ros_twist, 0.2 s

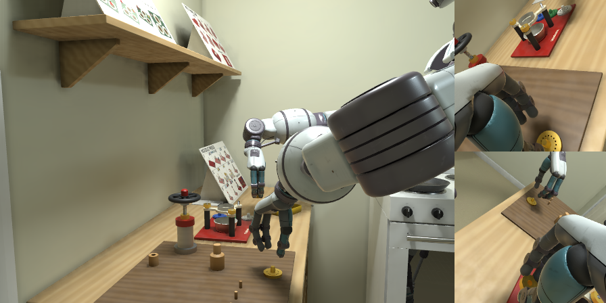R 688 -237 138, 0 1 -100, -27 96 1, 17, tips 22 38 153, 33 75 155, 9 76 155. L 528 151 86, 0 1 -100, -85 53 0, 40, tips 21 -28 153, 34 -88 154, 9 -88 154. Base. Camera 282 1089 457, 37 -92 -12, -93 -37 -1

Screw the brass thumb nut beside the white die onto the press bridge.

right_twist: {linear: {x: 0.051, y: 0.027, z: 0.039}, angular: {x: 0.01, y: -0.01, z: 0.67}}
right_gripper: {position: 0.003}
right_thumb: {thumb_x: 0.000, thumb_y: 0.000, thumb_z: 0.000}
right_index: {index_x: 0.000, index_y: 0.000, index_z: 0.000}
right_middle: {middle_x: 0.000, middle_y: 0.000, middle_z: 0.000}
left_twist: {linear: {x: 0.000, y: 0.000, z: 0.000}, angular: {x: 0.00, y: 0.00, z: 0.00}}
left_gripper: {position: 0.040}
left_thumb: {thumb_x: 0.000, thumb_y: 0.000, thumb_z: 0.000}
left_index: {index_x: 0.000, index_y: 0.000, index_z: 0.000}
left_middle: {middle_x: 0.000, middle_y: 0.000, middle_z: 0.000}
cmd_vel: {linear: {x: 0.000, y: 0.000}, angular: {z: 0.00}}
